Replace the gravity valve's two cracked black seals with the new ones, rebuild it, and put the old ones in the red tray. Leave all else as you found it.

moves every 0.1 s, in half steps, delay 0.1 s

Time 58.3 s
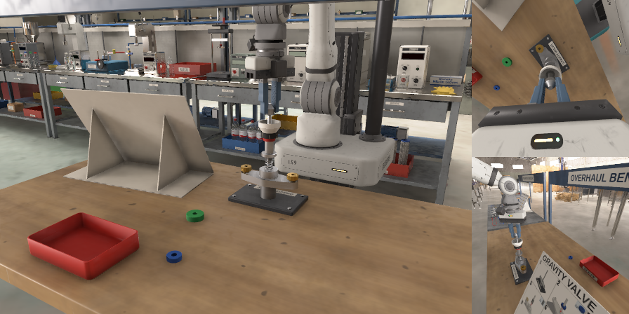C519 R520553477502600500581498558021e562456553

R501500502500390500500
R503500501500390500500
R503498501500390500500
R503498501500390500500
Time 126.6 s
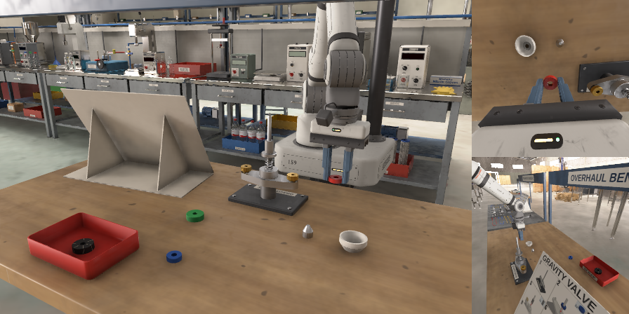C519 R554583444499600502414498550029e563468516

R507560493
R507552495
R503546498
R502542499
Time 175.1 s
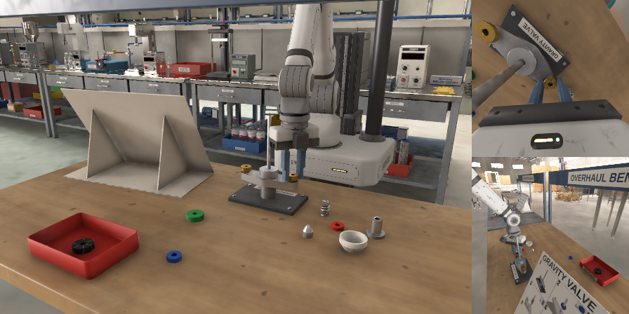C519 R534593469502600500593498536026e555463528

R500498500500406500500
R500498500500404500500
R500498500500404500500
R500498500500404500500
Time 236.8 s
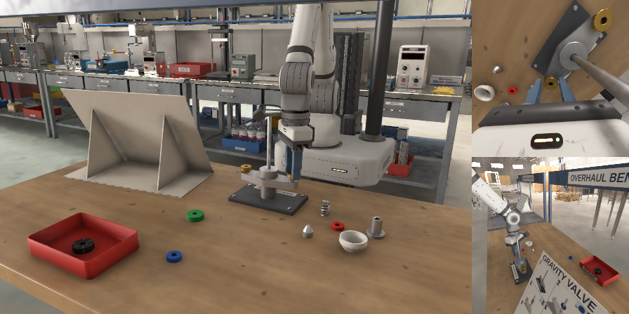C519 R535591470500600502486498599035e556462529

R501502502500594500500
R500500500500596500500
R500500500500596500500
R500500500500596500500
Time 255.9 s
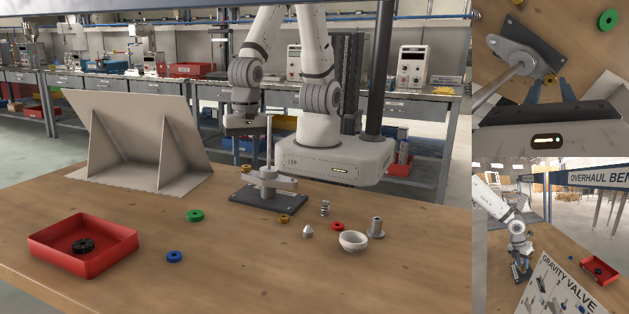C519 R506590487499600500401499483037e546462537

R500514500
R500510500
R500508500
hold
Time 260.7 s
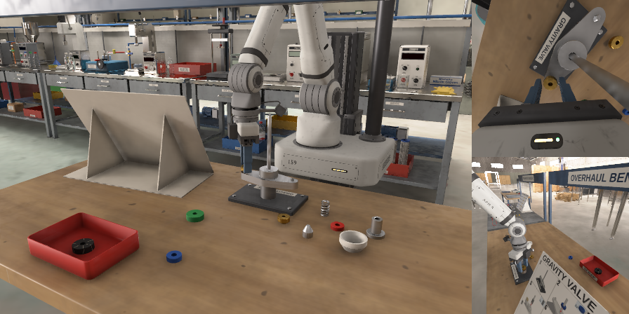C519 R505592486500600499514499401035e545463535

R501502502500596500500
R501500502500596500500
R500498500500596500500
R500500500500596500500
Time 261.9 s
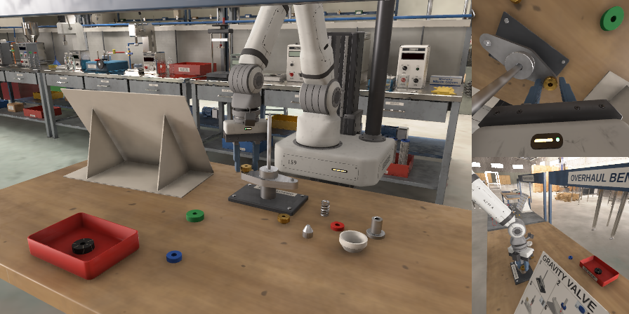C519 R506593487498600500401498484035e544463535

hold
hold
hold
hold
R500498500500480500500
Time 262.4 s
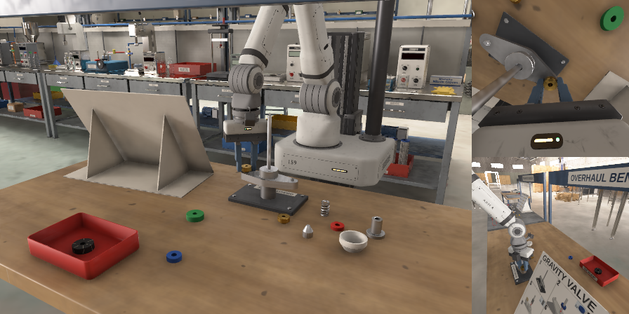C519 R506593487498600500401498484027e544463535

R500498500500458500500
R500498500500432500500
R500498500500414500500
R500498500500406500500
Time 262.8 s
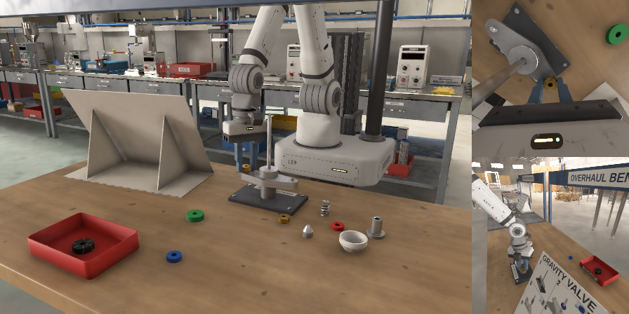C519 R506593487498600500410498457027e544463535

R500496500500404500500
R500496500500404500500
R500496500500404500500
R500496500500404500500
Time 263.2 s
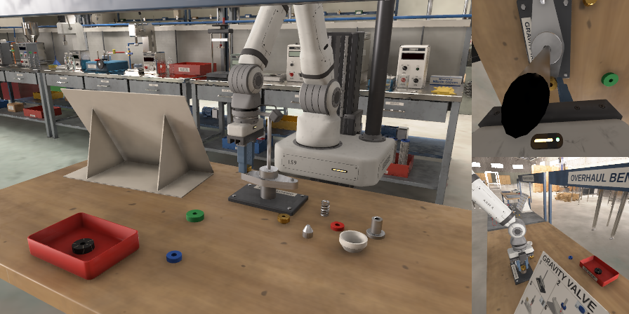C519 R505593487499600499457498410027e544463535

R500496500500406500500
R500496500500422500500
R500496500500444500500
R501496502500470500500
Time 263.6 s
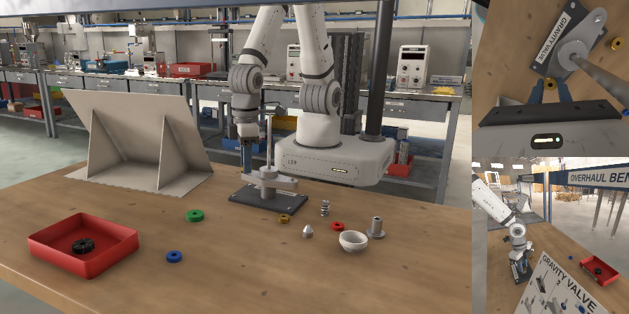C519 R505593486500600498520498402027e544463535

hold
hold
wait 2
R501496502500500500514
R501496502500500500508
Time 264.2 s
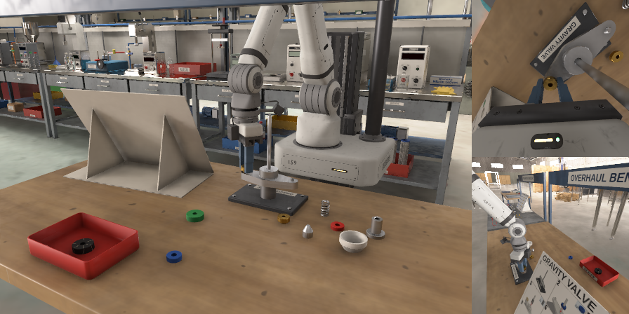C519 R505593486500600498533498406027e544463535

hold
hold
hold
hold
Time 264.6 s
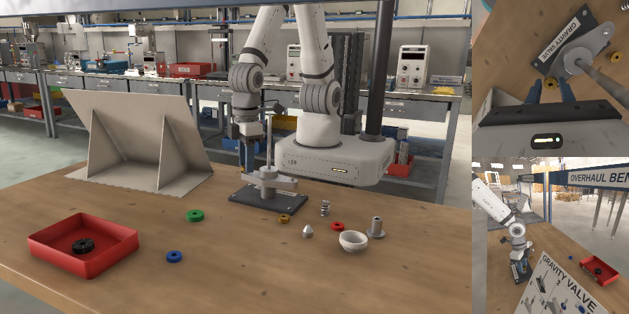C519 R505592486500600498533498406035e545463535

hold
hold
R500500500500520500500
R500500500500542500500
R500500500500566500500
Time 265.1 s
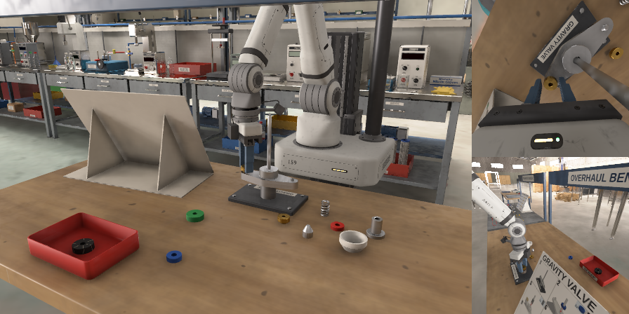C519 R505592486500600498524498403035e545463535

R500500500500584500500
R500500500500594500500
R500500500500596500500
R500500500500596500500
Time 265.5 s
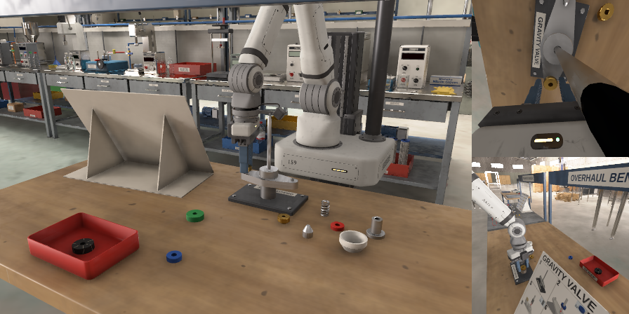C519 R505592487499600499465498406035e545463535

R500500500500596500500
R500500500502596499500
R500500500502594499500
R500500500500578500500
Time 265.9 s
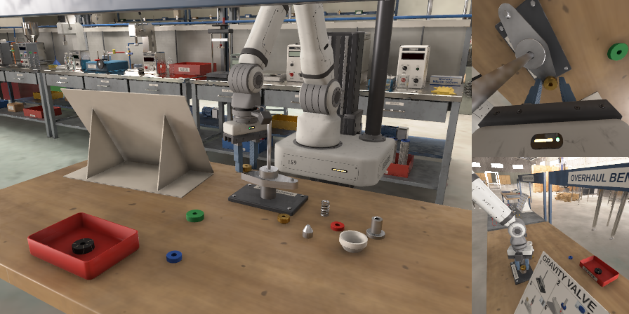C519 R506593487499600500413499451035e544463535

R500500500500556500500
R500500500500530500500
hold
hold
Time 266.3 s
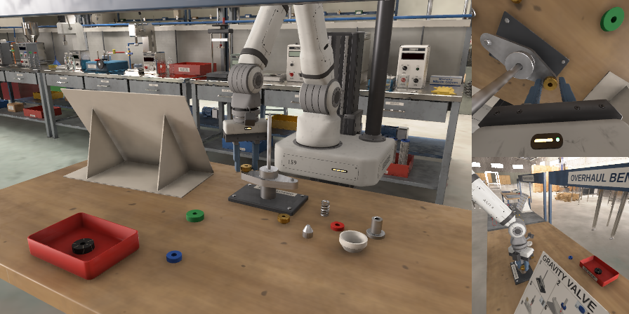C519 R506593487499600500401499484035e544463535

hold
R500500500500500500465
hold
hold
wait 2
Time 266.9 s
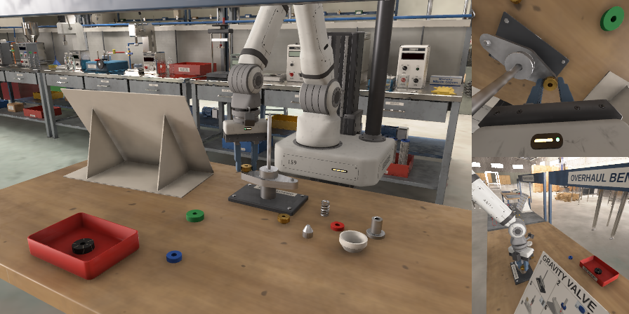C519 R506593487499600500401499484027e544463535

hold
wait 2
R500498500500480500500
R500498500500458500500
R500498500500434500500
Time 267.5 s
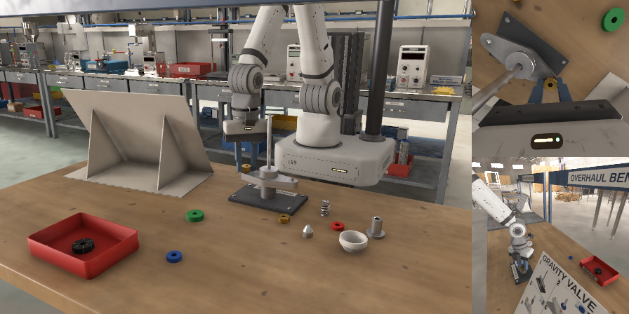C519 R506593487499600500402499479027e544463535

R500498500500416500500
R500498500500406500500
R500496500500404500500
R500496500500402500500
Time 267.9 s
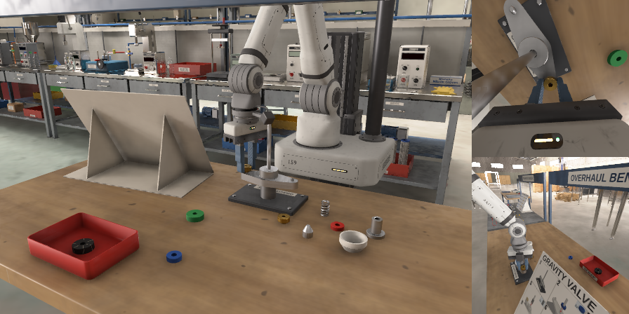C519 R506593487499600500423499436027e544463535

R500496500500402500500
R500496500500404500500
R500496500500408500500
R500496500500424500500
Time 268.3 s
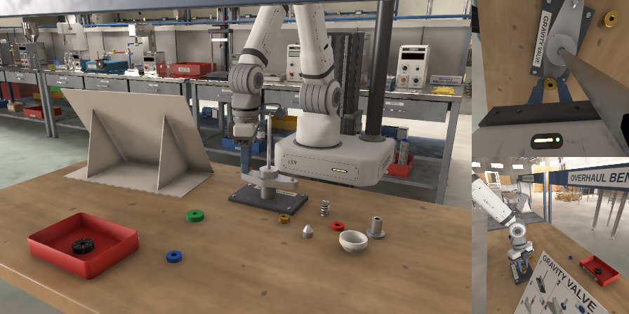C519 R505593487499600499491499400027e544463535

R500494500500444500500
R500494500500468500500
hold
hold
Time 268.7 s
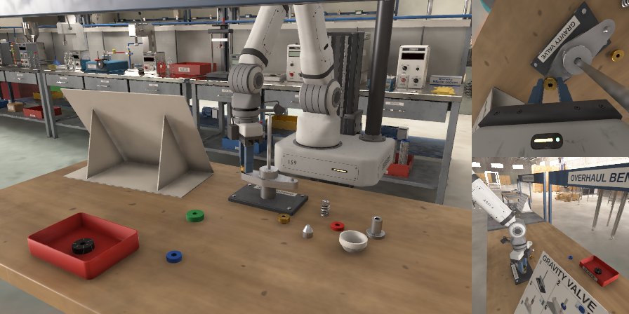C519 R505593486500600499533499406027e545463535

hold
hold
R500500500
hold
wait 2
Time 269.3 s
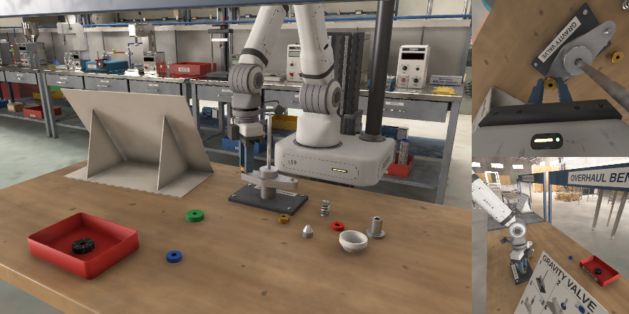C519 R505593486500600499534499406027e544463535

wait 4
R500500500500500500515
R500500500500500500508
hold
hold
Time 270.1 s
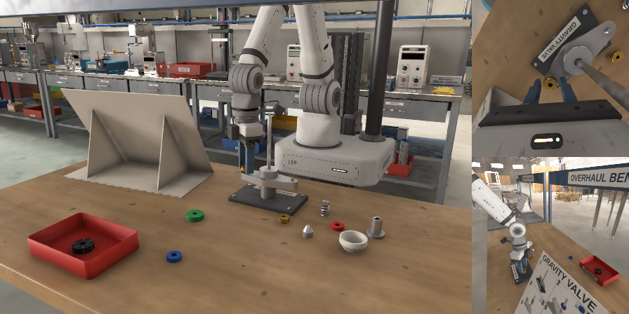C519 R505593486500600499534499406041e544463535

hold
hold
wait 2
R500498500500520500500
R500496500500542500500
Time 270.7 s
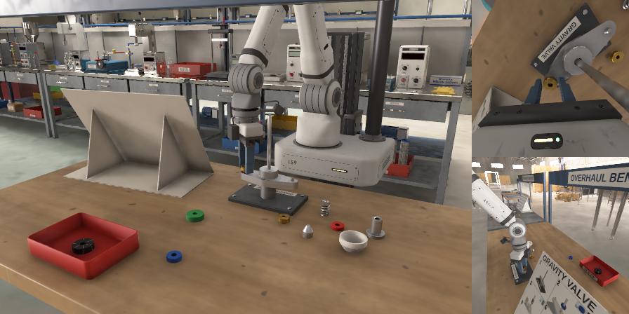C519 R505593486500600499532499405035e544463535

R500496500500566500500
R500498500500586500500
R500500500500594500500
R500500500500596500500
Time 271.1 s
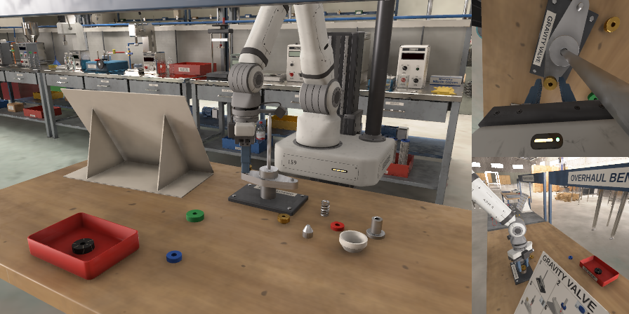C519 R505592487499600499490499401035e545463535

R501500502500596500500
R500500500500596500500
R500500500500596500500
R500500500500594500500
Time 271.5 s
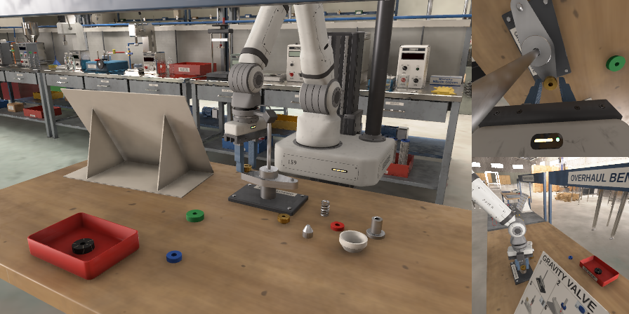C519 R506592487499600500423499437035e545463535

R500500500500578500500
R500500500500556500500
R500500500500530500500
hold
